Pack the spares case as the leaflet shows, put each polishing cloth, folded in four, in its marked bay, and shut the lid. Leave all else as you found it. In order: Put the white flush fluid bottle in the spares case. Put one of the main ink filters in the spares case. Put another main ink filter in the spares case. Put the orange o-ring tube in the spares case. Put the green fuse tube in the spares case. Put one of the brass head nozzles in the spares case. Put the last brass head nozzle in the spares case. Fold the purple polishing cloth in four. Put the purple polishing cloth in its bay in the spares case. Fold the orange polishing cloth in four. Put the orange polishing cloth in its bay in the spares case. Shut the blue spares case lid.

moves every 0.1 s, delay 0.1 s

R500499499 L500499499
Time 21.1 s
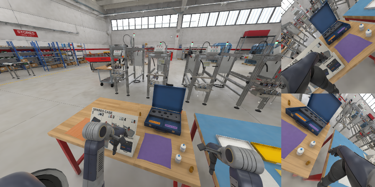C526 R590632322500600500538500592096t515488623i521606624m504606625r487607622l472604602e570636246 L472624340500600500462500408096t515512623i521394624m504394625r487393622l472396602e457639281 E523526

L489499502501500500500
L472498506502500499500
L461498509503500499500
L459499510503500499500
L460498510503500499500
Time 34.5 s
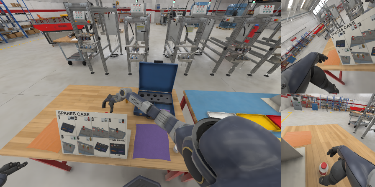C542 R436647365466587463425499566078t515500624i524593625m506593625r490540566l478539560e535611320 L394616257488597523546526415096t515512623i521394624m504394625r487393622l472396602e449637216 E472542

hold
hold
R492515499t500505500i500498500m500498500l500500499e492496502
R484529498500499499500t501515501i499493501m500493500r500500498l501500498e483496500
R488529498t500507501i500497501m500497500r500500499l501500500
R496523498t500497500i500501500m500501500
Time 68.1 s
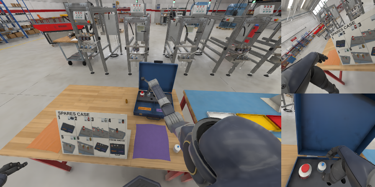C542 R524648424475595520552496585052t515513624i524580625m506580625r490540566l479539559e548614317 L394616257488597523546526415096t515512623i521394624m504394625r487393622l472396602e449637216 E472542

R502494494
hold
hold
hold
R505490485
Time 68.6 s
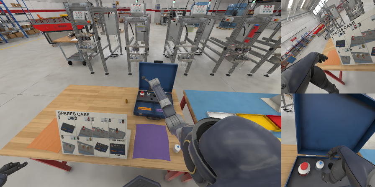C542 R525646422475595520552496585052t515513624i524580625m506580625r490540566l478539560e549616316 L394616257488597523546526415096t515512623i521394624m504394625r487393622l472396602e449637216 E472542

R510482471t500496500i500504500m500504500
R513484463500498501500t500494500i500507500m500506500
R513490459500495501500e512519471
R512496458500494501500m500503500e511519468
R511499457499494501500
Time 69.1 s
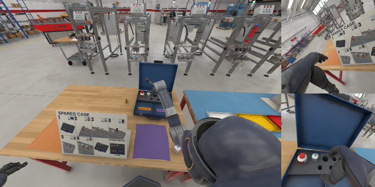C542 R530639405473594520548496587063t515508624i524586625m506586625r490540566l478539560e553624305 L394616257488597523546526415096t515512623i521394624m504394625r487393622l472396602e449637216 E472542

R512500456499494501500
R515499455499494501500
R515499456499494501500
R514500458499494501500
R512500458499494501500
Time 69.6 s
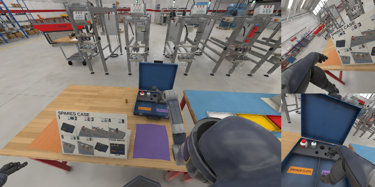C542 R538639382470594516539497592064t515507624i524587625m506586625r490540566l478539560e554633285 L394616258488597523546526415096t515512623i521394624m504394625r487393622l472396602e449637216 E472542

R512500457499494501500
R513500457500494501500
R514500456500494501500
R514501456499494500500
R514501457499494501500
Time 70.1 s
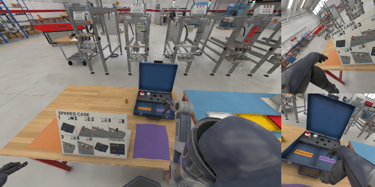C542 R545639359467594512529497596064t515507624i524587625m506586625r490540566l478539560e546637266 L394616258488597523546526415096t515512623i521394624m504394625r487393622l472396602e449637216 E472542

R514500458499494501500
R514500458499494501500
R513500458499494501500
R513500458499494501500
R513500458499494501500
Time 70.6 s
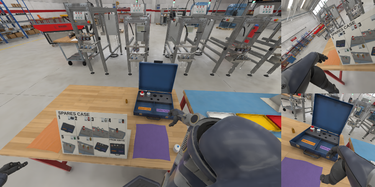C542 R552639336465593508518499598064t515507624i524587625m506587625r490540566l478539560e534636254 L394616258488597523546526415096t515512623i521394624m504394625r487393622l472396602e449637216 E472542

R513500458499494501500
R512503461500494501500e483497502
R510507465500495501500
R508511470499497501500
R505515475
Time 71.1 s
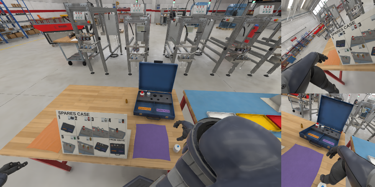C542 R558641315463593505509498600064t515507624i524587625m506587625r490540566l478539560e523633252 L394616258488597523546526415096t515512623i521394624m504394625r487393622l472396602e449637216 E472542

R503518478
R503519481e486493490
R503518484e490494490
R504518486
R504518490
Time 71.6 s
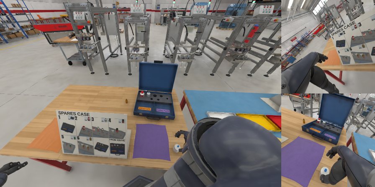C542 R560651305462593504508499600064t515507624i524587625m506587625r490540566l478539560e515630248 L394616258488597523546526415096t515512623i521394624m504394625r487393622l472396602e449637217 E472542

R504519494
R502517497
R500515499
R500512500
R501510500
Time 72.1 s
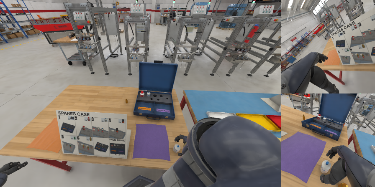C542 R561660302462593503508500600064t515507624i524587625m506587625r490540566l478539560e513628246 L394616258488597523546526415096t515512623i521394624m504394625r487393622l472396602e449637216 E472542

R501508500
R500506500
R500503499
R501501499
hold
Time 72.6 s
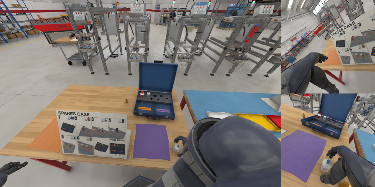C542 R561664302462593503508500600064t515507624i524587625m506587625r490540566l478539560e512628245 L394616258488597523546526415096t515512623i521394624m504394625r487393622l472396602e449637216 E472542

hold
R501500501t500505500i500495500m500496500
R501500502i499498500m500498500
Rt501512500i499495500m500495499r500501498l501501498
R500499500t500505500i500495500m500495500r500501500l501500500
Rt500504500m500495500r500500501
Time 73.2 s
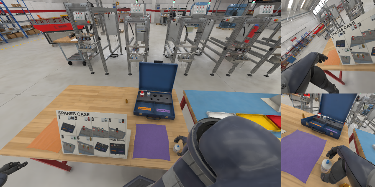C542 R561664303463593503508500600055t515513624i523583625m506583625r490540566l479539559e512628246 L394616258488597523546526415096t515512623i521394624m504394625r487393622l472396602e449637216 E472542

Ri500495500m500496500l500500501
Rt500504500i500498500m500498500r500499500
Rt501513498i499494499m500494499r500500497l500500498
Rt500502500i500498500m500498500r500500499l500499500
Rt500507499i500494499m500495499r500501498l500500498
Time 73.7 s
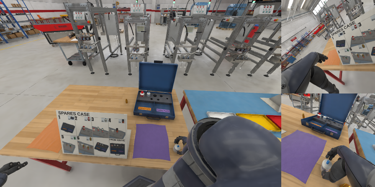C542 R561664303463593503508500600040t516522624i523576625m506577625r490540565l479539559e512628245 L394616258488597523546526415096t515512623i521394624m504394625r487393622l472396602e449637216 E472542

Rt499500501i501497501m500496501r500500502l500500501
Ri500496501
Rt500497501i500501501m500501501
Rt501507499i499498499m500498499r500500499
Rt501513497i499495498m500495498r500500497l501500497
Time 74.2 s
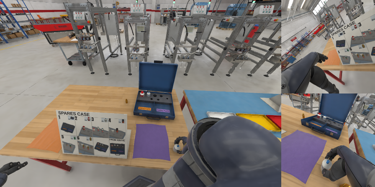C542 R561664303463593504508499600033t515523624i524572626m506572626r490540566l479539559e512628245 L394616258488597523546526415096t515512623i521394624m504394625r487393622l472396602e449637216 E472542

Rt501516496i499491498m500492498
Rm500492498r500500497
Rr500500497l501500497
Rt501515496r500500497
Ri499491498m500492498r500500497
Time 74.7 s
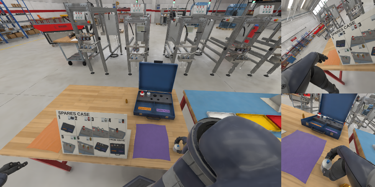C542 R561664303463593503508500600029t515526624i523571625m506571625r490540562l479539556e512628245 L394616258488597523546526415096t515512623i521394624m504394625r487393622l472396602e449637216 E472542

R501498500t501516496r500500497l500500498
R501490499
R501481500t501517495r499501498l500501498
R500477502
R499476504t501518495i499491498m500491497l500501499
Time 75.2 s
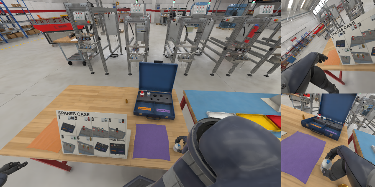C542 R561659303463593504508499600029t515526624i523570625m506570625r490540558l479539553e513629246 L394616258488597523546526415096t515512623i521394624m504394625r487393622l472396602e449637216 E472542

R498475509500501500500i499490498r500501499l500501499
R497474513500503500500
R496476519500504500500t501519495m499491497r500501499l500501499
R495479525500505500500r500501499
R493485530500506501500t502520494r500502499
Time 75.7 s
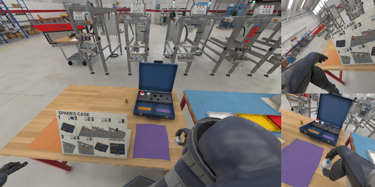C542 R559646310463593505512500599029t515527624i523570625m506570625r490541557l478541551e518631247 L394616258488597523546526415096t515512623i521394624m504394625r487393622l472396602e449637216 E472542

R491491533501506501500e512504503
R491495537501506500500e513504504
R492498540500506500500
R492499541501506500500
R492499541501506500500
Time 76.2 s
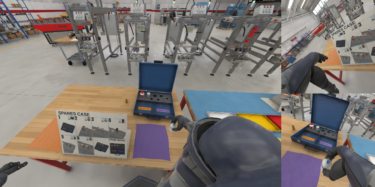C542 R555641329463593508523500597029t515527624i523571625m506570625r490543556l478541551e527634250 L394616258488597523546526415096t515512623i521394624m504394625r487393622l472396602e449637216 E472542

R492499540500506500500
R492500540500506500500
R492502540501506500500
R492502539501506500500
R493500539501507500500
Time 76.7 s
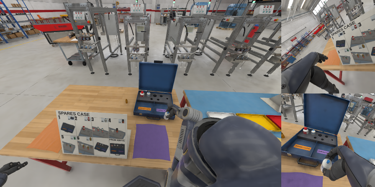C542 R550641352464593512533500594029t515527624i523571625m506570625r490543556l478541551e540637259 L394616258488597523546526415096t515512623i521394624m504394625r487393622l472396602e449637216 E472542

R493498540501507500500
R492497541501506500500
R491498540500506500500
R492499539500506500500
R492498539501506500500
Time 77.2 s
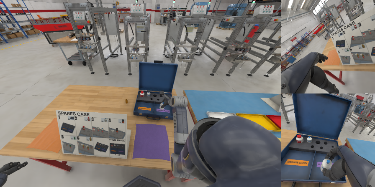C542 R545641375466593517544500590029t515527624i523571625m506570625r490543556l478541551e551635276 L394616258488597523546526415096t515512623i521394624m504394625r487393622l472396602e449637216 E472542

R493498540501506500500e511488534
R494499541501506500500e510486535
R495499541500506500500
R494498540500506500500
R494499537501507499500
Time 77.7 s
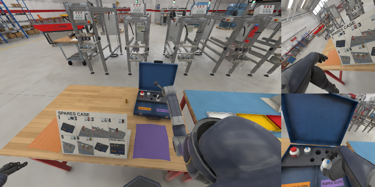C542 R541641398468593520554500584029t515527624i523571625m506570625r490543556l478541551e556628296 L394616258488597523546526415096t515512623i521394624m504394625r487393622l472396602e449637216 E472542

R494502534501506500500
R495505529501503500500
R497506523
R499508519
R501508517
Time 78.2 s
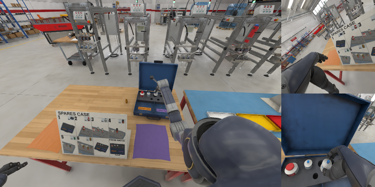C542 R538643417470593523560499580029t515527624i523571625m506570625r490543556l478541551e554620310 L394616257488597523546526415096t515512623i521394624m504394625r487393622l472396602e449637216 E472542

R501508514
R501508512500501500500
R500508508
R499509504
R499509501
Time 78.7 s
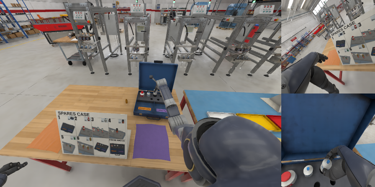C542 R538648425471593523561500579029t515527624i523571625m506570625r490543556l478541551e552616315 L394616257488597523546526415096t515512623i521394624m504394625r487393622l472396602e449637216 E472542

R500509499
R500507499
R500505499
R500503499
hold
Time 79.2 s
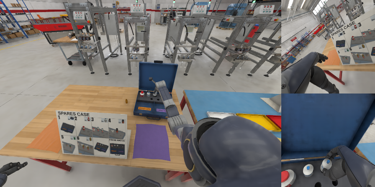C542 R538653425471593523561500579029t515527624i523571625m506570625r490543556l478541551e552616315 L394616257488597523546526415096t515512623i521394624m504394625r487393622l472396602e449637216 E472542

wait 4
R499498498
hold
hold
hold
R501500499500500499500
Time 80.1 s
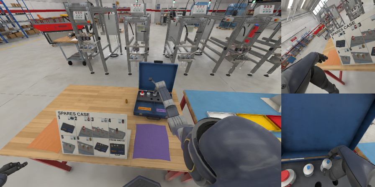C542 R538653425471593523561499579029t515527624i523571625m506570625r490543556l478541551e552616315 L394616257488597523546526415096t515512623i521394624m504394625r487393622l472396602e449637216 E472542

R501501500499500496500
R501501501498500495500
R502501500499500497500
hold
R501501498
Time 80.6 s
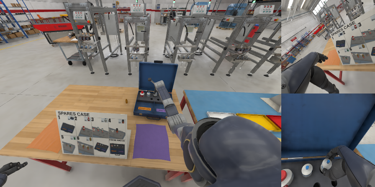C542 R539654426476595521561498579029t515527624i523571625m506570625r490543556l478541551e551615316 L394616257488597523546526415096t515512623i521394624m504394625r487393622l472396602e449637216 E472542

R500501499
R499502500
R499502500
R500502500
R500501499
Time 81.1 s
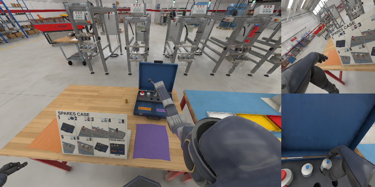C542 R538655426475595521561498579029t515527624i523571625m506570625r490543556l478541551e551615316 L394616257488597523546526415096t515512623i521394624m504394625r487393622l472396602e449637216 E472542

R500501499
R501502498
R501502498
R500502499
R499503499t501519494i499489497m500490496
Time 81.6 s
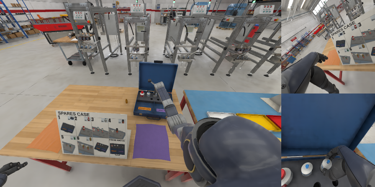C542 R539657426475595521561498579029t515527624i523571625m506570625r490543556l478541551e551615316 L394616257488597523546526415096t515512623i521394624m504394625r487393622l472396602e449637216 E472542

R500503499
R500503500
R500503500
R500503499
R500503499t501520494i499491498m500492498
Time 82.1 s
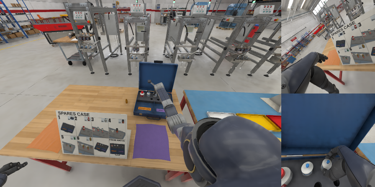C542 R538659426475595521561498579029t515526624i524570625m506569624r490543556l478541551e550615316 L394616257488597523546526415096t515512623i521394624m504394625r487393622l472396602e449637216 E472542

R500503499
hold
R500501499
R499501499
hold
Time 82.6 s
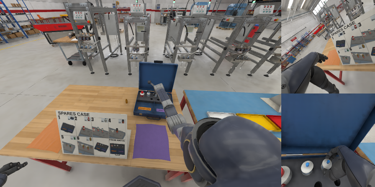C542 R538661426476595521561498579029t515526624i524570625m506570625r490543556l478541551e550615316 L394616257488597523546526415096t515512623i521394624m504394625r487393622l472396602e449637216 E472542

R500500500
hold
R500500499
R501501500
R500502500
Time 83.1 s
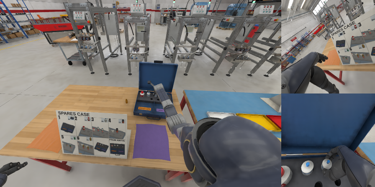C542 R538661426475595521561498579029t515526624i524570625m506570625r490543556l478541551e550615316 L394616257488597523546526415096t515512623i521394624m504394625r487393622l472396602e449637216 E472542

R500499499
hold
hold
hold
hold
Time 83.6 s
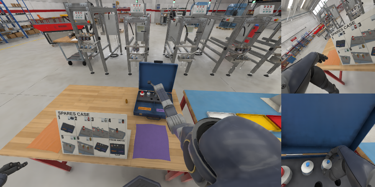C542 R538661426475595521561498579029t515526624i524570625m506570625r490543556l478541551e550615316 L394616257488597523546526415096t515512623i521394624m504394625r487393622l472396602e449637216 E472542

hold
Rt502518495
R500499500t501508498i499496499m500496499
Rt500499500i500501500m500501500
R500498499t500499500i500502500m500502500
Rt500498500i500503500m500503500
Rt500497500i500504500m500504500
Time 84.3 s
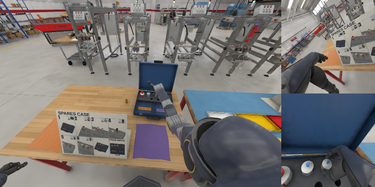C542 R538661426475595521561498579032t515524624i524571625m506571625r490543556l478541551e550615316 L394616257488597523546526415096t515512623i521394624m504394625r487393622l472396602e449637216 E472542

Rt500494500i500504500m500505500r500499502l500499502
Rm500503500r500498506l500498505
Rr500499505
Rr500499503
Rt500498500i500501500m501501500r500500502l501500502
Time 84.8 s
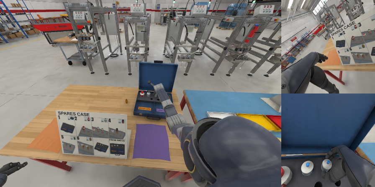C542 R538661426476595521561498579043t515518624i524576625m506576625r490541561l478539555e550615316 L394616257488597523546526415096t515512623i521394624m504394625r487393622l472396602e449637216 E472542

Rt500495500i500504500m501504500r500500502
R500498498r500500502l500500502
R500491498m500503500r500500502l500500502
R500483498r500500502
R501476497l500500502
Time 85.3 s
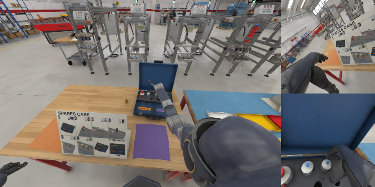C542 R538658426475595521561498579052t515513624i524580625m507580625r490541564l478539558e550615316 L394616257488597523546526415096t515512623i521394624m504394625r487393622l472396602e449637216 E472542

R502475494r500499501
R502482494r500499501
Rl501500500
hold
hold
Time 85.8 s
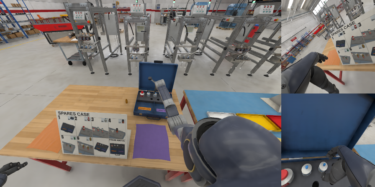C542 R539650424476595522561498579052t515513624i524580625m507580625r490540566l479539560e551616315 L394616257488597523546526415096t515512623i521394624m504394625r487393622l472396602e449637216 E472542

hold
hold
R500485490 L502502504503495497500
R501473481 L503504510506490493500
R501473474 L504504512507489492500
R500478469t500504500i500496500m500496500 L504503512507488492500
